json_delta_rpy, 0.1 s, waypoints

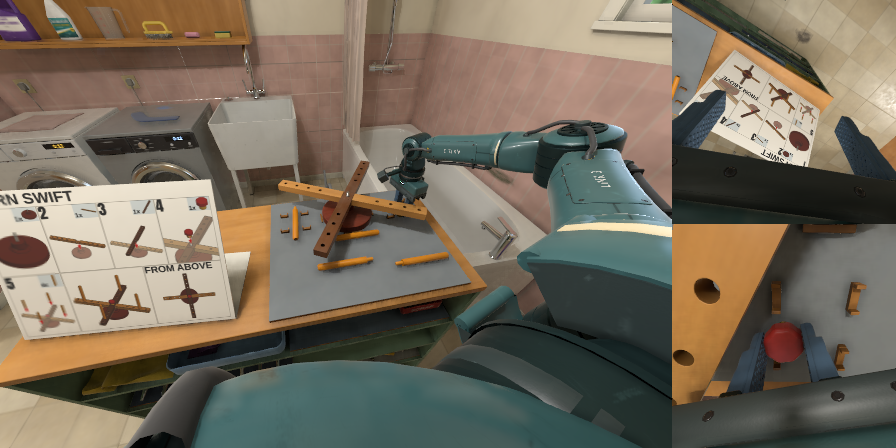R 484 -496 34, 0 0 -100, 100 -7 0, 34. L 354 220 491, 0 0 -100, 0 100 0, 110. Base. Head -29 43. Camera 101 -40 494, 63 -36 -69, -49 -87 0

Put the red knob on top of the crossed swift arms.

{"right": {"position": {"x": 0.0, "y": 0.0, "z": 5.0}, "rotation": {"roll": 0.0, "pitch": 0.0, "yaw": 0.1}, "grip": 0.20}, "left": {"position": {"x": 0.0, "y": 0.0, "z": -0.6}}, "base": {"forward": -0.2, "left": 0.0, "turn_left": 0.0}, "head": {"pan": 0.3, "tilt": -0.1}}
